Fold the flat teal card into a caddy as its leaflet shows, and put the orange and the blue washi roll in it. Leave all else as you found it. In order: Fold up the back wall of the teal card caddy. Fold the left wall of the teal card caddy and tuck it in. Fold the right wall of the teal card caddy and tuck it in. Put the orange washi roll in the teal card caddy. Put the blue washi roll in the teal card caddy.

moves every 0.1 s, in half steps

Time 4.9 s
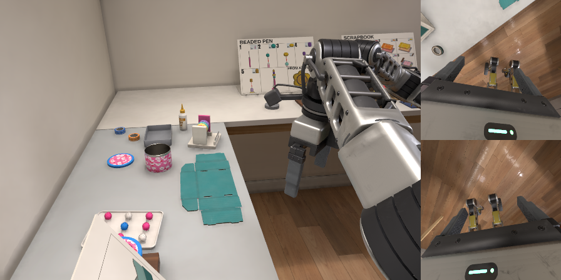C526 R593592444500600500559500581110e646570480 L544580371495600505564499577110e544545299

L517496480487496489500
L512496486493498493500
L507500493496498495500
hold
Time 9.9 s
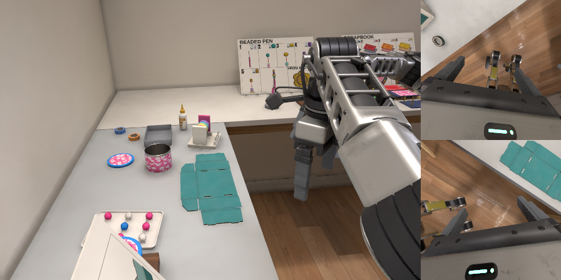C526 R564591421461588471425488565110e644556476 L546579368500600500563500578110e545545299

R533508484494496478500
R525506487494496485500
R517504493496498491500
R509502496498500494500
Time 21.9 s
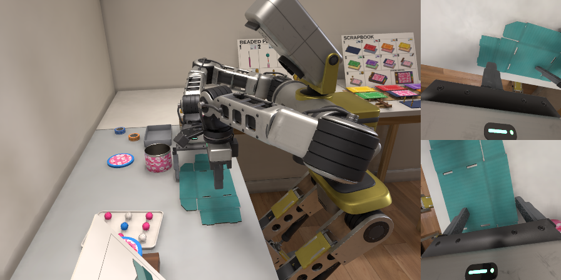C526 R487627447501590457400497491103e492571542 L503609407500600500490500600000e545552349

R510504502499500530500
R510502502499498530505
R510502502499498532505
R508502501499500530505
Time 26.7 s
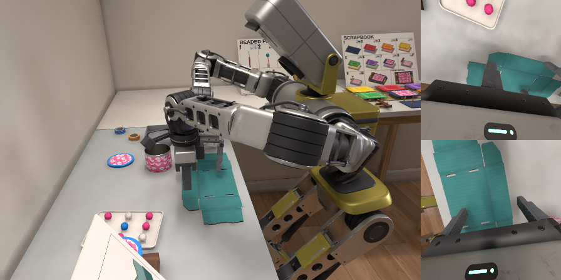C526 R488622448496590457401491491110e494563543 L483613412500600500490500599000e532553359

R492530501502500476500
R496534499501500482500
R498532500502500490500
R500526500
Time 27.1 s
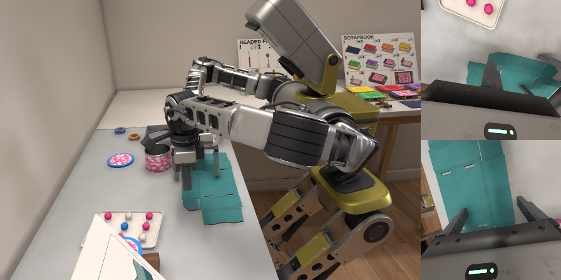C526 R487628448506591458400503491109e492569542 L483613412500600500490500600000e532553359

R502518500
R504518501500500500492
R506518501
R506516501502500502492
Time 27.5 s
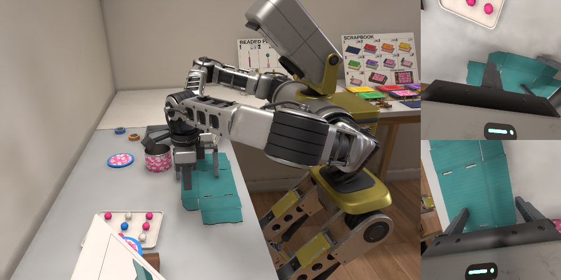C526 R487628448506590457400502491100e492570542 L484613412500600500490500600000e532553359

R506516501
R506516501503500505493
hold
hold
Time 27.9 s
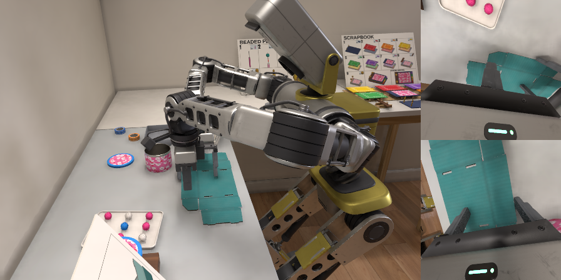C526 R488628448505590457400501491098e492569542 L484613412500600500490500600000e532553359

hold
R506516501501500504500
R506514501501500508505
R506514501502500514500
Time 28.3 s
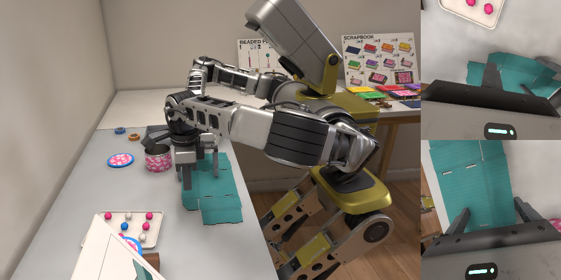C526 R488627448502590457400499491097e492569543 L483613412500600500490500600000e532553359

R506512501501502518500
R508510499500502522492e504476499
R508508499500500524500
R508506499500500524500
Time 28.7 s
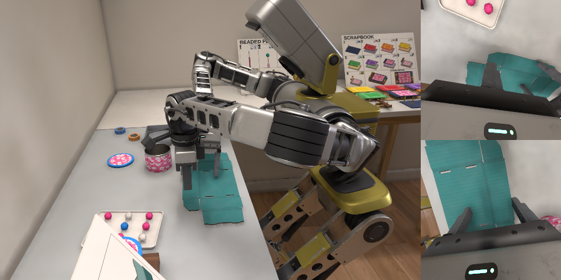C526 R489626448489589456402484492088e493564543 L484613412500600500490500600000e532553359

R506506501500500524500
R506506499500500524500
R508506499500500522500
R508508499499500518500
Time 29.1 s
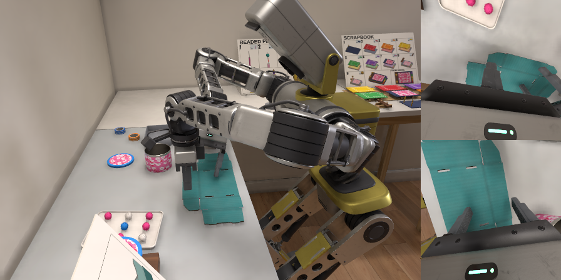C526 R489624448475586455405469493087e494561542 L484613412500600500490500600000e532553359

R506510499500500512503
R506512499501500506503
hold
hold
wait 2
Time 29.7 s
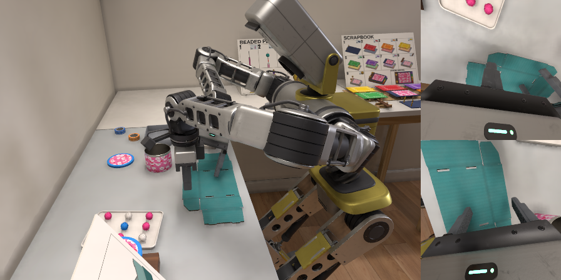C526 R490624448472585455406466493087e494560542 L483613412500600500490500600000e532553359

R504504499501500494503 L524512526514502500500
R502494498502502486523 L550526553528502503500
R496490497501502480500 L559528560532502503500
R494494499500500474500 L555526562532502501500
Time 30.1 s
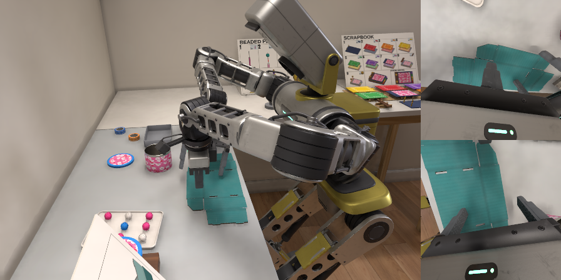C526 R490623447481588457403475493110e494560542 L492617421498599516491484598000e535557355

R494500499501500470500 L548532555532502501500
R496510499501500470500e494518499 L539536545532502503500e519534471
R498524500502500474500 L531538536534502502500e521538471
R498534502501500480500 L524540528532500501500
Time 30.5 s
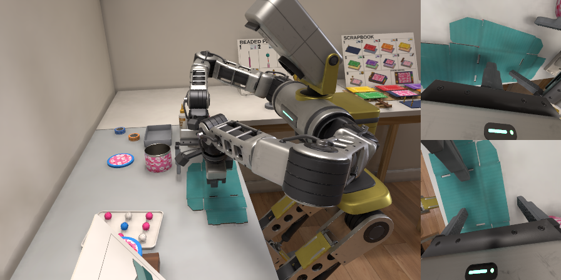C526 R489625447500591458400497492110e493565542 L501624432497592539493461592000e539564349

R500536500500500488500 L513538516520500501500
R500532500 L507534505
R500526500 L502524500
hold
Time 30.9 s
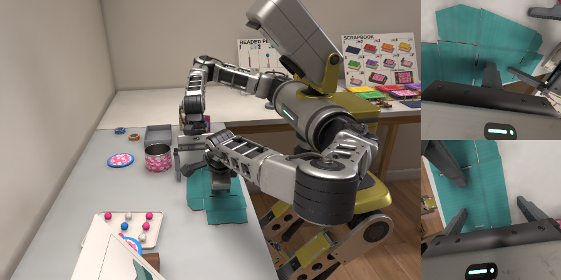C526 R489628447505590457400502492110e492568542 L502628434495588547494452588000e541569346

R502526500 L502522500
R506524501504500501484
R506524501503500505500
R508522501503500507500
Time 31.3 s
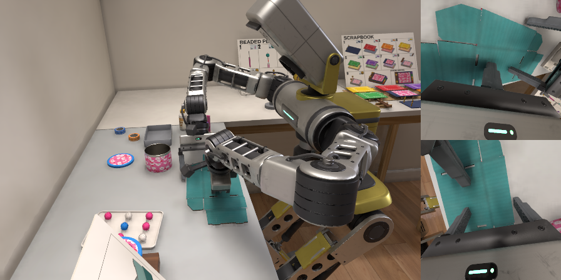C526 R490628448505590457400501492094e492568542 L502628434495588548494452588000e541569346

R494520501502502511500
R494520501502502511500
hold
R494522499503500509500
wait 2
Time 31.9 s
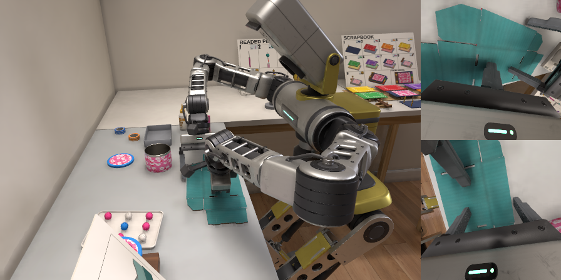C526 R490628448503590457400500492094e492567542 L502628434495588548494452588000e541569346

R494524501503502505500
R493526503502504500500
R496526501502504500500
R496524501503502505489
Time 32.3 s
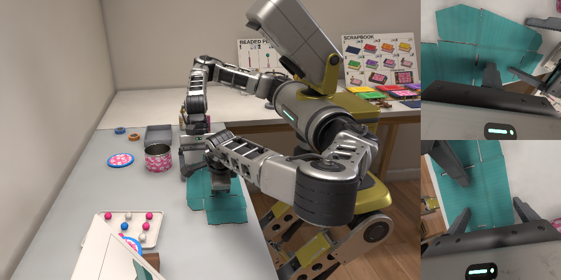C526 R490628448505590456400502493094e492568543 L502628434495588548494452588000e541569346

R498524502
hold
R498524502
hold
hold
R498524502503502505504
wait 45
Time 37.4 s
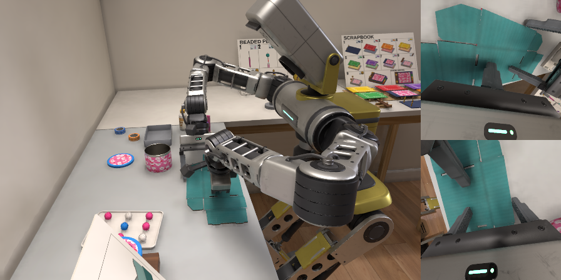C526 R490628448505590456400502493089e492568543 L502628434495588548494452588000e541569346

R502522502503502507490
R504522501
R506522501504502511500
R508518501504500515500
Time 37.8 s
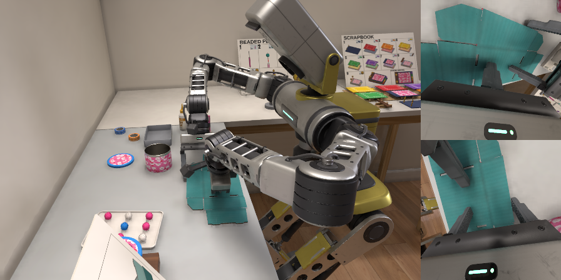C526 R490627448501590456400498494086e492567543 L502628434495588548494452588000e541569346

R508516501503502519500e501482492
R508516501503502521500e503476494
R510514502502502523500
R510514502502502525489
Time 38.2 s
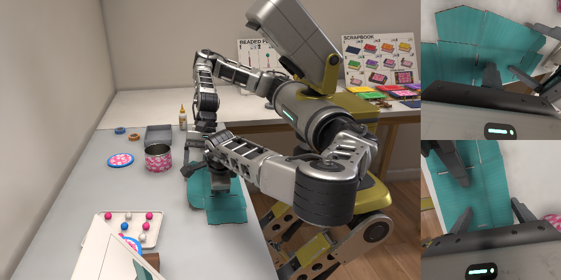C526 R491626448487589456402483494084e494563542 L502628434495588548494452588000e541569346

R512512502500500524500
R512512502500500522500
R512514502503500521500
R512514502503500517500
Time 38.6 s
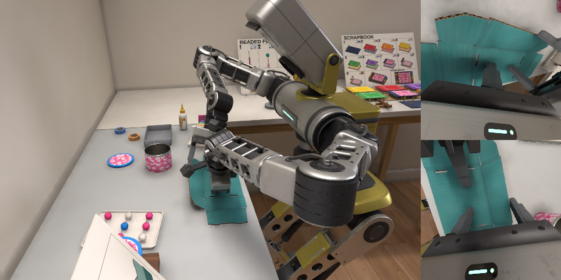C526 R492624448471585455406466495079e494559541 L502628434495588548494452588000e541569346

R510518502503500509500
R508520501502500500506
hold
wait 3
R506512503502500498514
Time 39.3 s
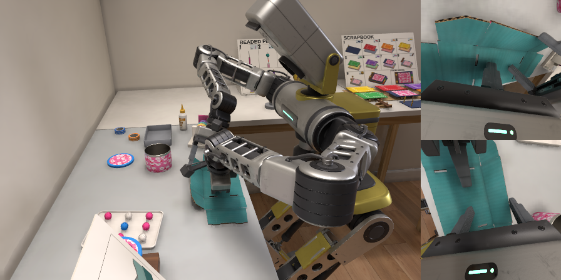C526 R492624448469584455407463495078e495558540 L502628434495588548494452588000e541569346

R506506503503500496532
R498502500500500500497 L498502500500500500500
hold
R486500498499502506500
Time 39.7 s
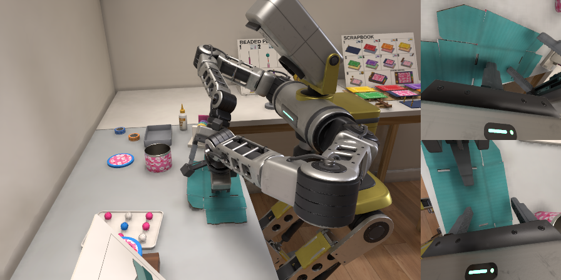C526 R493624448471585455406465495085e495558541 L502628434495587548494452587000e541569346

R484498497499502506500 L498506500
hold
hold
R498496500502502500500 L504502499498502498500
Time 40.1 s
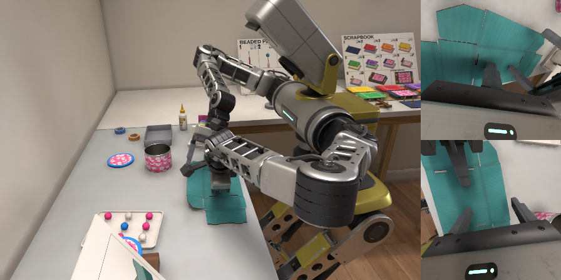C526 R491623448470584455407464495086e495558541 L502628434495588548494452587000e541569346

R498490500503502496524 L511498498496506497500
R500492500502500488500 L516500499
R500500500502500476500 L516504501498502500500
R500510498501500470500 L510516500
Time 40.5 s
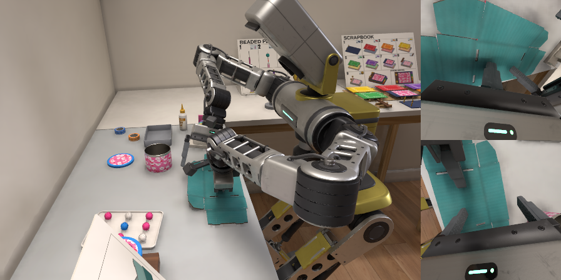C526 R491622448478588457404474495110e495558541 L505628433498588547496453588000e542569346

R500518500499500467500 L506524499
R500528500501500472500 L506524499
R498534500502500478500
R500532500500500488500
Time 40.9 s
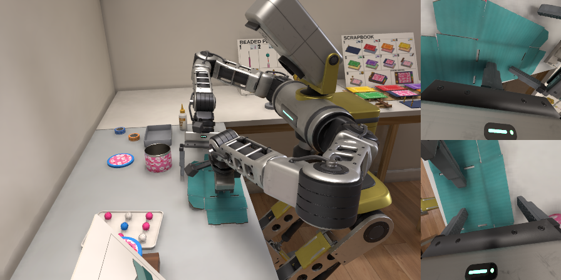C526 R491627448497591458400494495110e493565542 L505628433496588547497452588000e542569345

R498528500501500496500
R500526500
R502524500504500503493
hold
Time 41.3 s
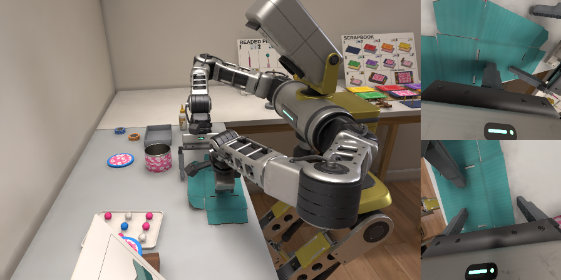C526 R491628448501590457400499495109e493567542 L505628433496588547497452588000e542569345

R504524501
R498522502503502509493
R498522502503502509493
hold
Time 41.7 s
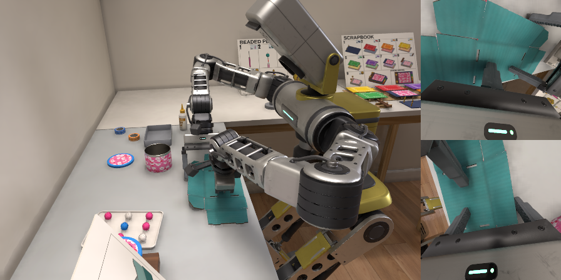C526 R493628448502590457400500495098e493567542 L505628433496588548497452588000e542569345

hold
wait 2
R494520499502502512493e499490492
R496516499501502520500e502482488
R500514500501502529500e504476488
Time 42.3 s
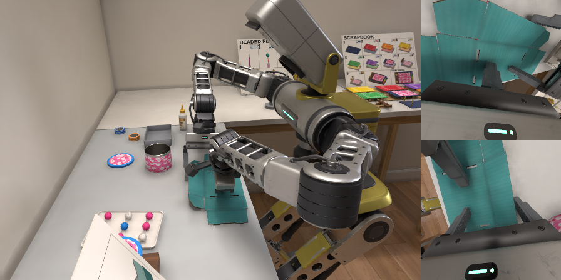C526 R493627448496590456400493495095e493565542 L505628433496588547497452588000e542569345

R502510498501502533500
R506510499501502533493
R510510500501502533500
R512512500503502533493
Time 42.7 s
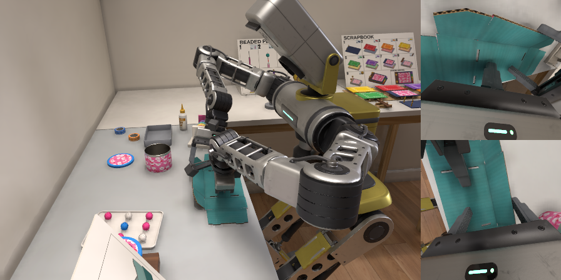C526 R495624448476587456404472496087e494559541 L505628433496588547497452588000e542569345

R516512501503502531500
R516516499502500527493
R518518499501500520493
R516520499500500514493
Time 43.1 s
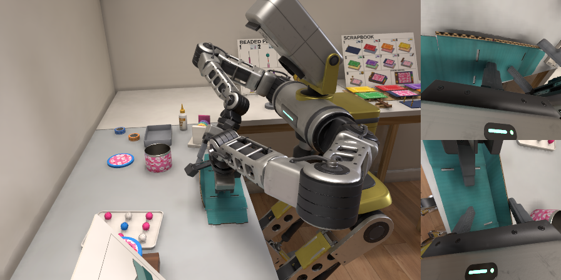C526 R497623448460580456411454497073e494556536 L505628433496588547497452588000e542569345

R514520498501498508493
R511520498502498502494
hold
hold
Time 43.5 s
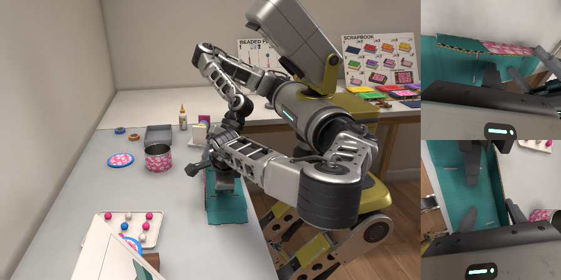C526 R498623448458579456413451496064e494555534 L505628433496588547497452588000e542569345

R502522500502500488500 L507498495495500495500
R502528500502500476500e498510510 L506474487491500494500
R500532500503500472500 L498450477482500497500
R502534500503500472500 L487434467474500498500
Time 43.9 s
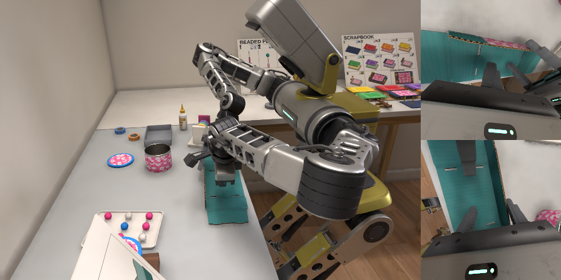C526 R498625448471585456406466496063e495556537 L506620430498592539496461592000e543565346

R502534500503500470500 L480434460470502497500e494446523
R502534500503500472500 L471442457468500497500
R502530500503500484500 L456464450468500499500
R504528501 L440486443470500499500
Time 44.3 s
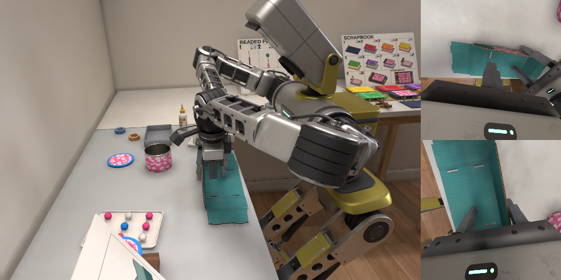C526 R497626448485589456402482495064e494559541 L498610420499599516496484599000e540556351

L432508448470500499500
L431522462472500499500e459488540
L455518480482500499500
hold
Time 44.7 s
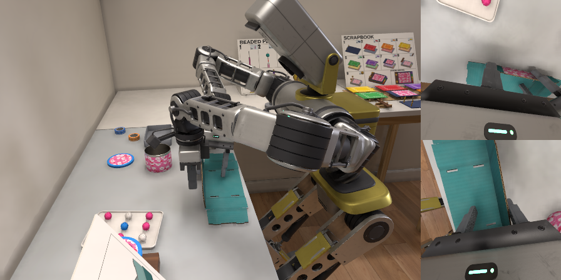C526 R497626448486589456402482496064e494559541 L487612413501600500495500600000e533553358

L498502498
hold
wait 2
L498502500
L498504500
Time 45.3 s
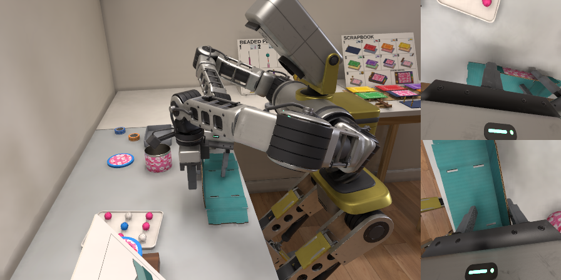C526 R497626448486589456402482496064e494559541 L487612413500600500495500600000e533553358

hold
hold
hold
R504526501504500503496 L502538500502500500500
L510572500506500501500
